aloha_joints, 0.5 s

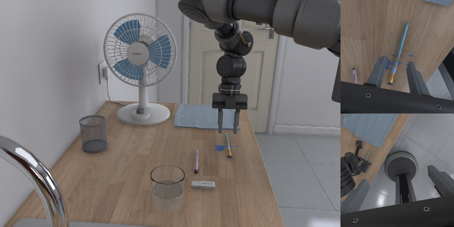R joints 144 1 -124 99 -49 49 -171, 468 -41 382, 0 0 -100, 0 -100 0, 110. L joints 99 11 -127 104 -64 10 134, 444 166 46, -16 16 -97, -71 -71 0, 38. Torso joints 846. Camera -188 933 507, 71 -59 -38, -63 -77 0
[1.723, 0.192, -2.210, 1.813, -1.110, 0.170, 2.344, 0.34, 2.517, 0.026, -2.162, 1.731, -0.854, 0.850, -2.979, 1.00, 0.846]

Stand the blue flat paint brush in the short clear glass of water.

[1.672, 0.181, -2.226, 1.771, -1.095, 0.137, 2.324, 0.27, 2.516, 0.025, -2.163, 1.730, -0.854, 0.850, -2.980, 1.00, 0.846]
